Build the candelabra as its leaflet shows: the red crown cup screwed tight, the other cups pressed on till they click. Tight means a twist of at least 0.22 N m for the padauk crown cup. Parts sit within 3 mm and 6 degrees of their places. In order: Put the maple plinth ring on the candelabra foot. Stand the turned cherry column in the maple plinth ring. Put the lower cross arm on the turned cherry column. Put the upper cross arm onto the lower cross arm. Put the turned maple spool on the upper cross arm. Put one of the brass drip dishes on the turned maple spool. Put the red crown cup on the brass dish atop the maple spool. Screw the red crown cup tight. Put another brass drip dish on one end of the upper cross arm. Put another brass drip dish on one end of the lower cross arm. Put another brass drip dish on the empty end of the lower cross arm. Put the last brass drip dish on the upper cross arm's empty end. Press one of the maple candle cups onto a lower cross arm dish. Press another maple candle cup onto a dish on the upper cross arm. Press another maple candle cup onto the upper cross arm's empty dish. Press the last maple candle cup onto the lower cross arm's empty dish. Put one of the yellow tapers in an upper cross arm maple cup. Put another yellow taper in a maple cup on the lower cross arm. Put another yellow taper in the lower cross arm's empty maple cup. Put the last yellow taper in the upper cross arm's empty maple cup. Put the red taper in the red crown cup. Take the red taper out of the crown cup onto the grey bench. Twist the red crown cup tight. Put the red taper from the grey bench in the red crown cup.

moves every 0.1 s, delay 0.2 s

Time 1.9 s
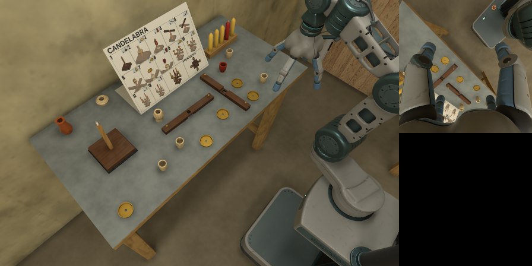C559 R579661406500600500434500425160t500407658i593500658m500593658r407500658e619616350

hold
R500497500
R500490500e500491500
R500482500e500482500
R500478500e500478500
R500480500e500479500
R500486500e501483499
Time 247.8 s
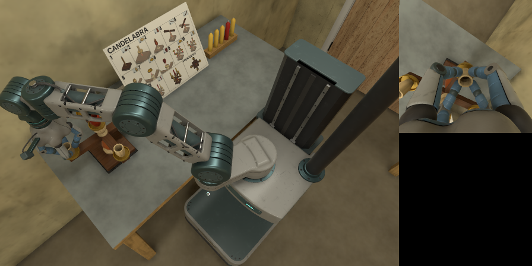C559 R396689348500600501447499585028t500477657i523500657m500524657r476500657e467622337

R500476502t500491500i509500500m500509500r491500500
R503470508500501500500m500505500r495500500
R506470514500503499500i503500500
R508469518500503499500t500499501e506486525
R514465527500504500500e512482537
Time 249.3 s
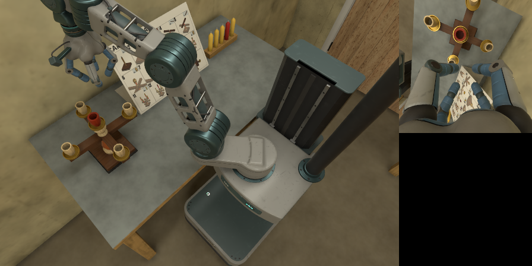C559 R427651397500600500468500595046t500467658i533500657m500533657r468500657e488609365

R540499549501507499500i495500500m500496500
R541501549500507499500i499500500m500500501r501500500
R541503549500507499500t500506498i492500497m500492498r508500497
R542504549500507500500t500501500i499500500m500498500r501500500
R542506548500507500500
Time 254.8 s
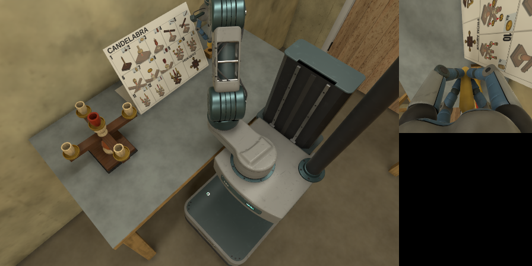C559 R511689483500600501501499600016t500484657i517500657m500518657r482500657e519613411

R454481462499489499500e484491470
R450484463499489500500
R448487464499488500500
R449489465499487500500
R449489466499487500500
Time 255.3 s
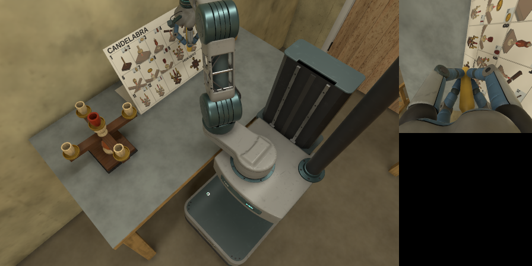C559 R486679462500600501482499598015t500484657i517500657m500518657r482500657e511608394

R449489465499487500500
R449490465500486500500
R450491464500486500500
R450491463500485501500
R451491462499485501500
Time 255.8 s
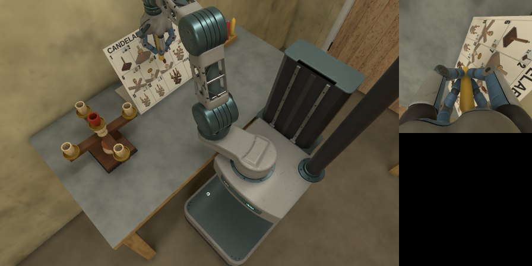C559 R459674443501600501458500591015t500484657i517500657m500518657r482500657e502608385

R452491461499485500500
R453492461500485500500
R453492460500485500500
R453493460500485500500
R453495460500485500500
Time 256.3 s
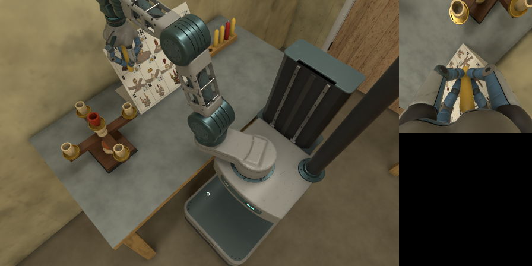C559 R433669422500600500434500575015t500484657i517500657m500519657r482500657e490610379

R453497459500486500500
R453499459500487501500
R453503460500487501500
R455507462500488501500
R463512469500491501500
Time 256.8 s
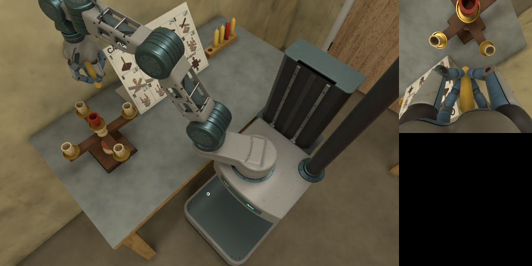C559 R408668400500600500417500556015t500484657i517500657m500519657r482500657e473618374

R473514478500494501500
R485509488
R495503497500499500500
hold
hold
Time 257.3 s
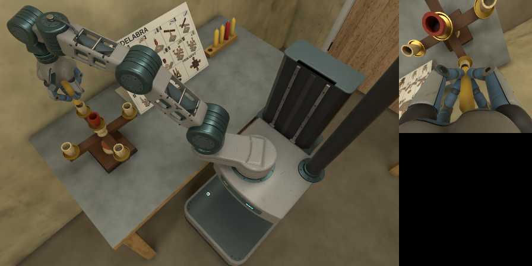C559 R396673390500600500412500547015t500484657i517500657m500519657r482500657e463625370

R500499500500500501500
hold
R501502500
R501506500
R501509501
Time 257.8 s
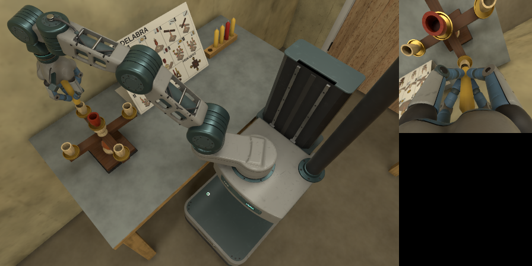C559 R396673390500600500412500547015t500484657i517500657m500519657r482500657e464625370

R501510500
R501508500
hold
hold
hold
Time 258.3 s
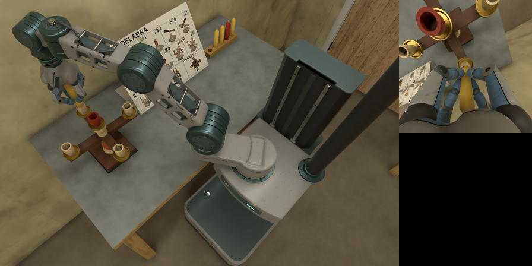C559 R397677390500600500412500547015t500484657i517500657m500519657r482500657e465623370

hold
R499504500
R499509500
R498511500e493504488
R499510500t500508496i487500493m499485492r513500493e487509478
R500507498t500503499i495500498m500495498r505500498
Rt500499500i501500500m500501500r499500500
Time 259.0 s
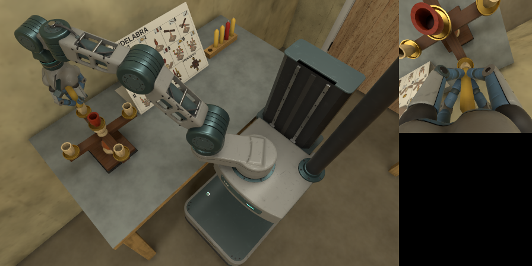C559 R396680390500600500412500547015t500484657i517500657m500519658r482500657e462626365

Rt500497500i503500500m500503500r497500500
Rt500495500i505500500m500505500r495500500
Rt500482499i517500499m500517499r483500499
Rt500478500i521500500m500519500r480500500
Rt500483500i516500500
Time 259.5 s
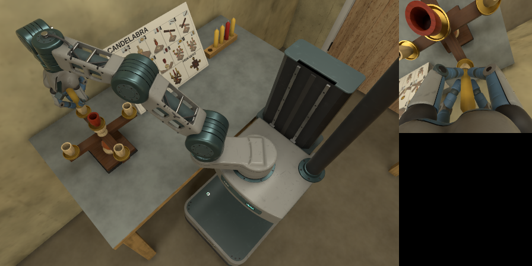C559 R396682390500600500412500547025t500479657i521500657m500523658r478500657e462626364

Rt500493500r492500500
hold
hold
R500500500
hold
hold
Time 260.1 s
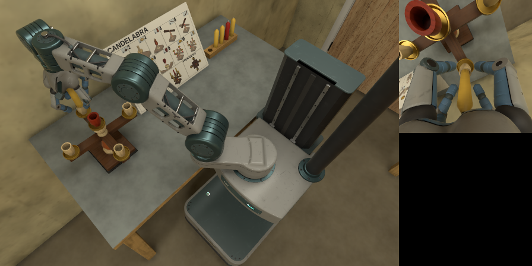C559 R396682390500600500412500547062t500460657i540500657m500541658r460500657e462626363

R501498500
R507491502
R514482505e522482517
R520476506e529479524
R522474508e525484518
R518472506
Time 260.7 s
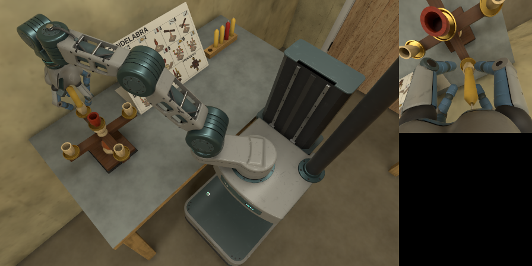C559 R402676392500600500412499547062t500460657i540500657m500541658r460500657e470619369

R517476505
R523486512500503499500
R530496519500506499500
R540502527500509500500
R548506533500512500500
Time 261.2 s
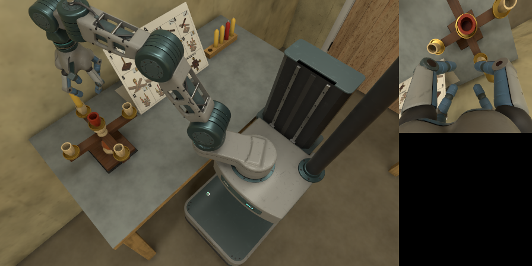C559 R414667397500600500414500551062t500460657i540500657m500541658r460500657e481613372

R552508538500514499500
R552509539500515499500
R551510539500515499500
R551510540500516500500
R550510541500516500500
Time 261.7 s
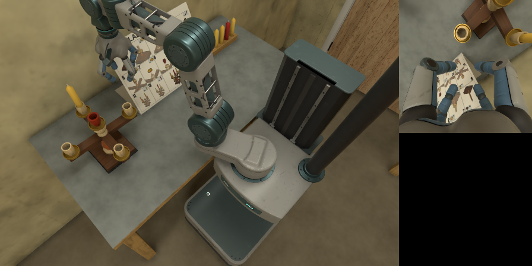C559 R440671417500600500429500571062t500460657i540500657m500541658r460500657e499607374

R549510542500516499500t500505500i495500500m500493499r505500500
R548510543500516499500t500511500i488500500m500487499r512500500
R547510544500515500500t500511500m500487499
R546510546500514500500t500501500i498500500m500498500r502500500
R545510547500514499500t500505499i492500498m500492498r508500498
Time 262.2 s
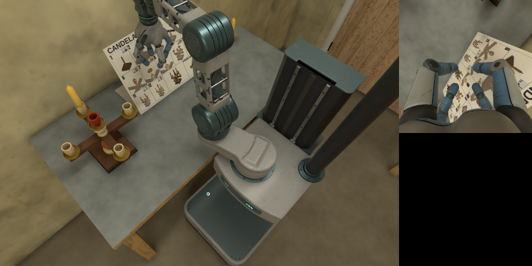C559 R466677440499600500453500588042t500469657i531500657m500531657r468500657e508606381

R544511547501514499500t500502499i497500499m500498499r503500499e512503530
R544511547501513500500t500507498i490500497m500491497r510500497
R543511548500512500500t500502501i499500501m500500501r501500501
R541512549500511500500t500501500i497500499m500498500r503500499
R538513550501510500500t500499501i503500502m500502502r498500502
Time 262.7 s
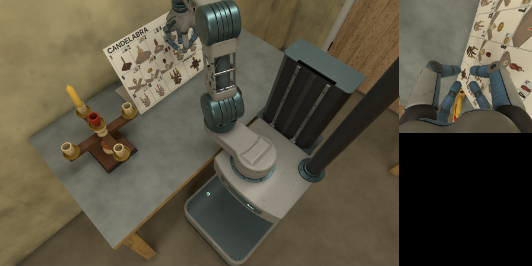C559 R490682466500600499476501597031t500474656i524500656m500524655r476500656e514609399

R538513552501509500500t500503499i496500499m500496499r504500499
R537513553501508500500t500498501i502500501m500502501r498500501
R536513553501508500500t500503499i495500498m500495498r505500498
R535513552501507500500t500499501i503500501m500503501r497500501
R533512550501506500500
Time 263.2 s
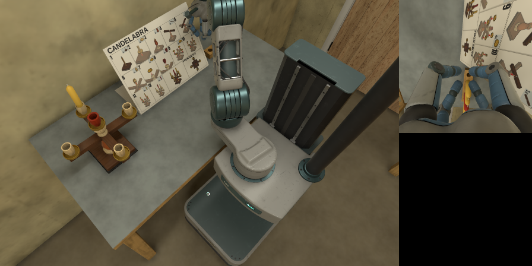C559 R510689493500600499492501600031t500474657i524500656m500524656r476500656e521619423

R528511543501505500500
R520508534501503500500
R510504519
hold
R499500500501500500500
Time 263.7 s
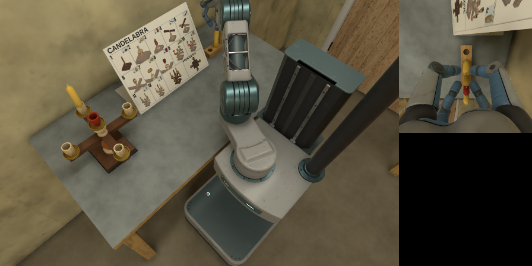C559 R523694513500600499500501600033t500474657i526500657m500526657r474500657e530635442

R499499500
hold
hold
R499511499
R499523499
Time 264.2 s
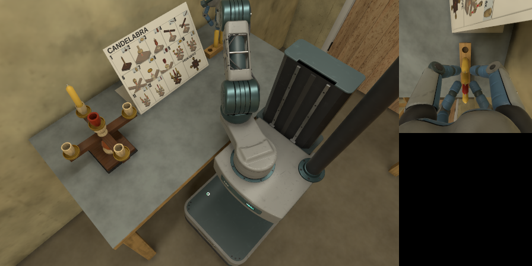C559 R523694513500600500500500600033t500474657i526500657m500526657r474500657e530635442

R500533499
R500538500
R500539500
R500536500
R500529499
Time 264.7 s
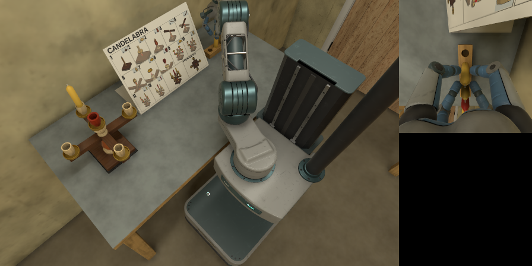C559 R523711513500600500500500600033t500474657i526500657m500526657r474500657e528637442

R500521500t500505500i496500500m500496500r504500500
R500511500
Rt500505500i496500500m500496500r504500500
Rt500505500i496500500m500496500r504500500
Rt500505500i496500500m500496500r504500500
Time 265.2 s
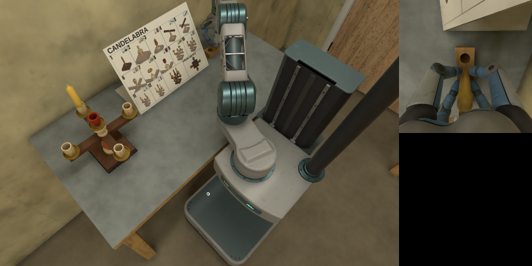C559 R523721513500600500500500600025t500479657i523500657m500523657r477500657e528640443

Rt500505500i496500500m500496500r504500500
Ri496500500m500496500r504500500
Rt500500499i496500500m500501500r499500500
Rt500502499i499500499m500498499r502500499
Rt500507497i493500496m500491496r509500496
Rt500511495i488500493m500485493r514500493
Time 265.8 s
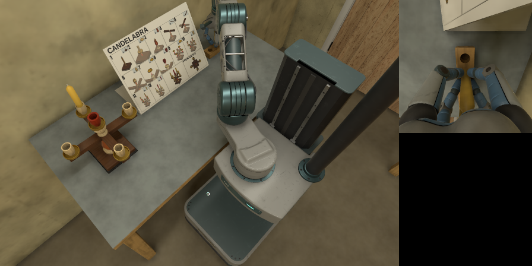C559 R523721513500600500500500600019t500482658i518500658m500521658r480500658e528639443

Ri488500494
R500498500t500509496
R500488500i489500495r512500494
R500475499
R498464495500498500500
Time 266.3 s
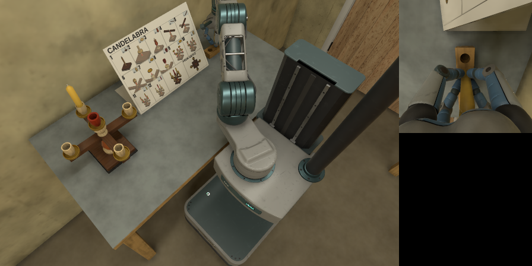C559 R523720513500600500500500600016t500484657i517500656m500519657r482500657e528639443

R496458489500496500500
R490454478500494500500i488500494m500485493r513500494e497470478
R484452468500493500500t500511495i486500493m500483492r515500493e493464469
R479453461499491500500t500512494i484500492m500482491r517500492
R475457458499490500500r517500491
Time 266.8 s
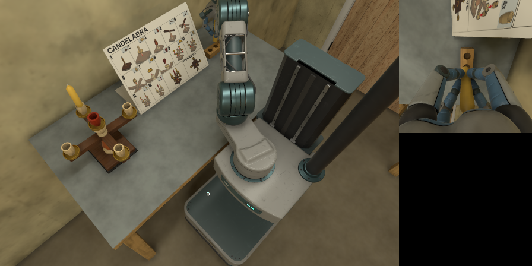C559 R520699507500600501493499600016t500484657i517500657m500519657r482500657e526626432

R472462457499490500500
R469464456499489500500
R466467456499488499500
R463470456499488499500
R459473457499487500500
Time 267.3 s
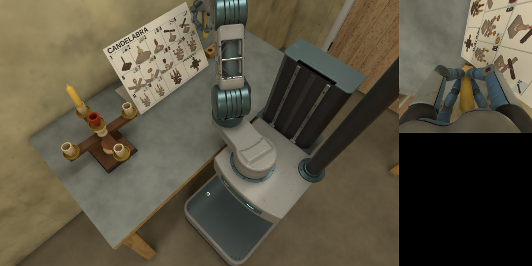C559 R506678484500600501475499597015t500485657i517500657m500519657r482500657e519612411

R458475458499487500500
R456478459499487500500
R453480459499486500500
R453482459499485500500e488497481
R453484460499485500500
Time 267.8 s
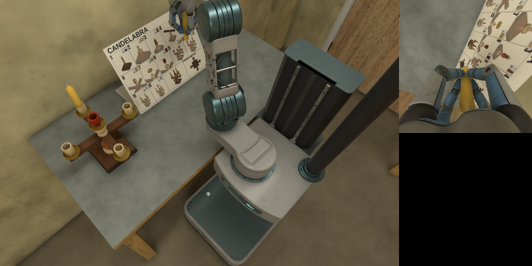C559 R484664462500600501453499588015t500485657i517500657m500519657r482500657e512608394

R453486460500485500500m500481490
R451488459500485500500
R451490459500485500500
R452492459499485500500
R452494457499485500500
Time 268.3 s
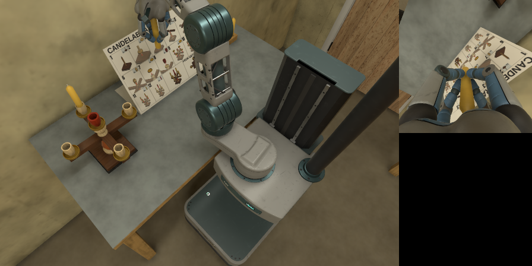C559 R458657440500600501430500572015t500485657i517500657m500519657r482500657e504607386

R453495456500485500500
R455497455500485500500
R457499454499485500500
R458501452500485501500
R460503450500486501500
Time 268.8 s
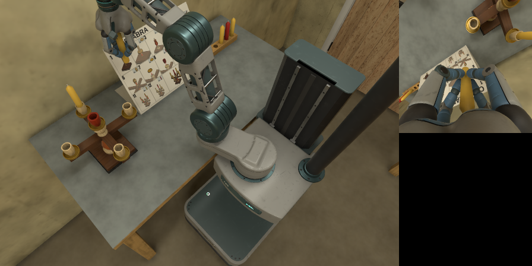C559 R434654416501600500413501550015t500485657i517500657m500519657r482500657e490610379

R463504448500486501500
R465507447500486500500
R468509445500487500500
R470511445499487501500
R472513444499487501500e482508479
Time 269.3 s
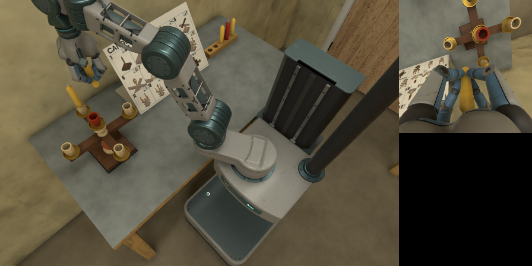C559 R414657389501600501403501526015t500485657i517500657m500519657r482500657e478613368

R474516445500488500500
R476520446500489500500
R479523447500490501500
R484524457500493501500
R489521470499495500500
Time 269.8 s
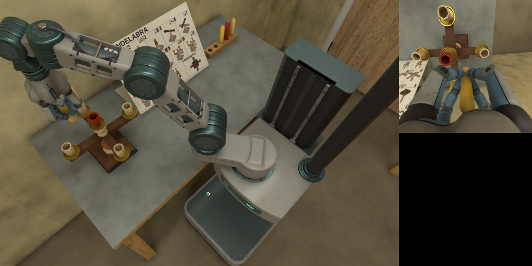C559 R400665359501600500400501504015t500485657i517500657m500519657r482500657e469618355

R494513486499497500500
R498504495
hold
hold
R500504500
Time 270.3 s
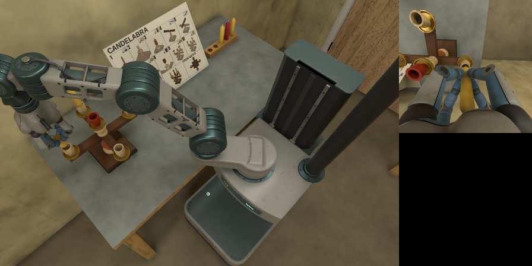C559 R396673348500600500400500497015t500485657i517500657m500519657r482500657e467620351

R500509501500500501500
R500511501e501501507
R500509501
R501505501
Re498505506
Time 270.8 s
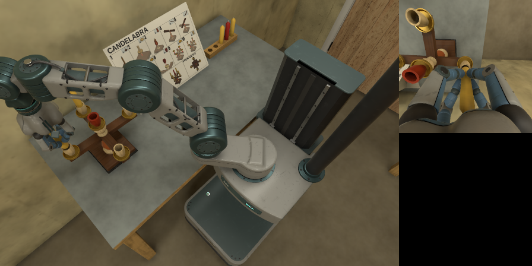C559 R396676348500600500400500497015t500485657i517500657m500519657r482500657e467620353

Re497505505
Re496506505
R500501500
Ri484501492m499481490r517501491
R500501500t500511495i484501492m499481490r517501491
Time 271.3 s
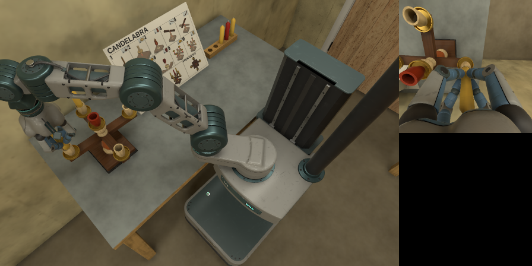C559 R396677348499600500400499497015t500485657i517500657m500519657r482500657e468620353

R500504500i484501492m499481490r517501491
R500509500i484501492m499481490r517501491
R500511500i484501492m499481490r517501491
R500510500t500508496i488501494m499485493r513501494
R500506500t500503499i496500498m500495498r505500498
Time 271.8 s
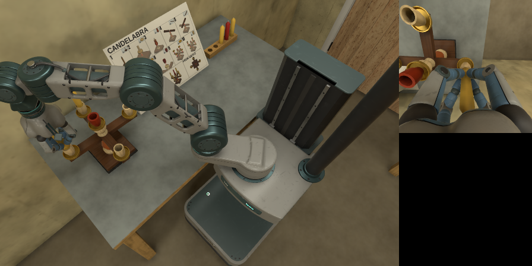C559 R396680348500600500400500497015t500485657i517500657m500519657r482500657e468620353

Rt500499500i501500500m500501500r499500500
Rt500497500i503500500m500503500r497500500
Rt500495500i505500500m500505500r495500500
Rt500481500i518500500m500517500r482500500
Rt500476499i521500500m500520500r480500500
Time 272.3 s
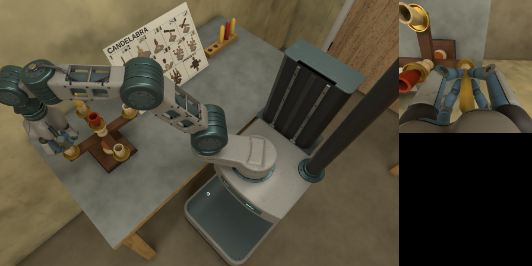C559 R396682348499600500400499497020t500482658i519500657m500521658r480500657e468619353

Rt500483500m500514500
Rt500493500i508500500
hold
hold
hold
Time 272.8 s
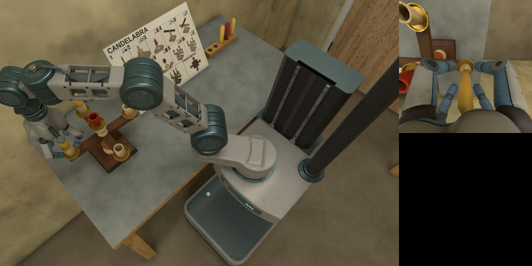C559 R396682348499600500400499497061t500459658i540500657m500540658r459500657e468619353

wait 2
R501498501
R506491505
R511482511
R514477514
R514475515500500499500
R514476515
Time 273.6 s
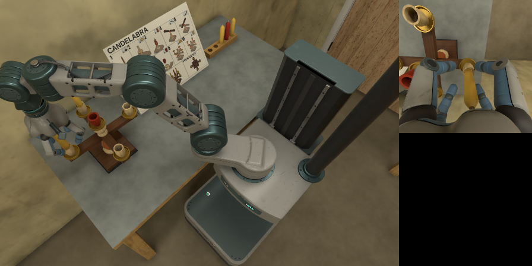C559 R399677352499600500400499497061t500459658i540500657m500540658r459500657e472617355

R515477516
R520478521500503500500
R527480527500505500500
R535483537500507500500
R540485544500509499500e535488521
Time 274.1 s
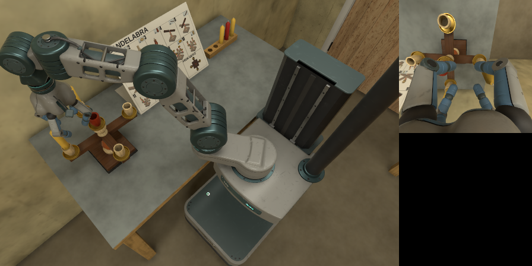C559 R408665361499600500400499500061t500459658i540500657m500540658r459500657e481612360

R542487547500512499500e535490521
R542491549500513499500t500506500i495500500m500493500r506500500e534492518
R541496550500514499500t500512500i489500500m500487500r512500500e531494516
R539499552500516499500t500513500i489500500m500488500r512500500e528496515
R537503553500517499500t500506499i494500500m500494499r506500500e524498515
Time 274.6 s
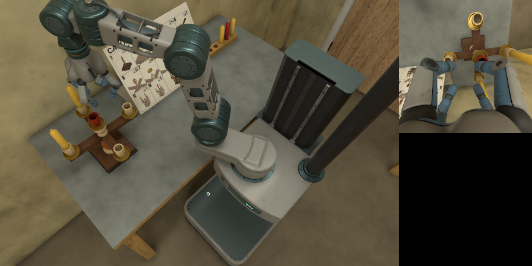C559 R429658385499600500402499519055t500463658i538500657m500537658r462500657e500607370

R536507553500517499500t500504500i496500500m500496500r505500500
R534512554500517500500t500503499i498500499m500496499r503500499
R531515554500517500500t500506498i492500497m500490497r508500497
R529519554500516500500t500502499i497500499m500497499r503500499
R526521552500515500500t500505498i492500497m500492496r508500497
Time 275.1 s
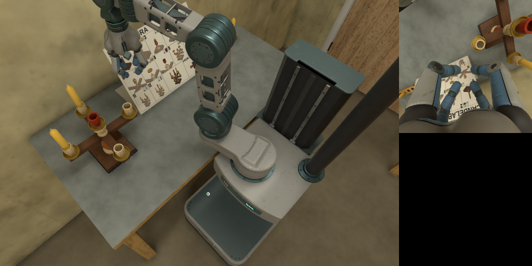C559 R448662414500600500412500548033t500474657i528500657m500526657r473500657e510606378

R520520543500512500500t500497502i502500502m500505502r498500502
R514517533501508500500m500505502r497500502
R507510518501504500500
hold
hold
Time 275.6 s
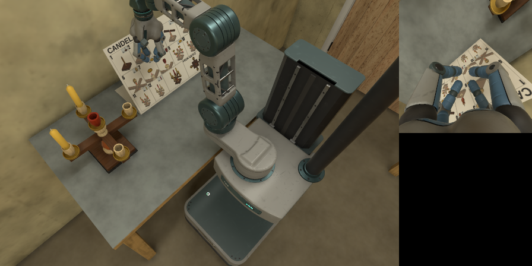C559 R459672437500600500425500566031t500474658i525500657m500525657r475500657e511607386

R499500499
hold
hold
R500499499
hold
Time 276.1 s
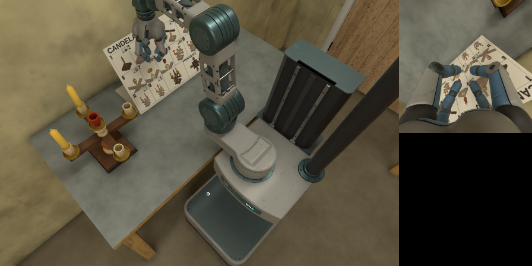C559 R459672437500600500425500566033t500474658i526500657m500526657r474500657e511607386

R500499499
hold
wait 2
B496500500
B484500501
B468500503
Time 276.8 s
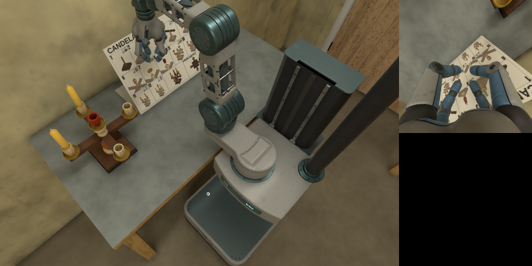C559 R459672437500600500425500566033t500474658i526500657m500526657r474500657e511607386

B456500504
B451500504
B453500504
B462500504
B477500502
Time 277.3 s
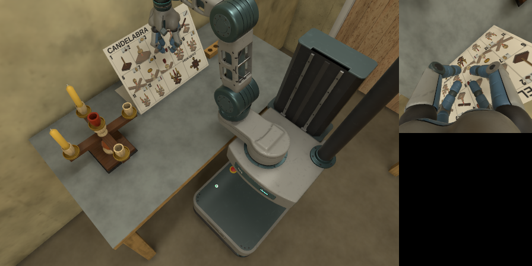C559 R475672452500600500424500565033t500474658i526500657m500526657r474500657e527607402

hold
hold
hold
hold
hold
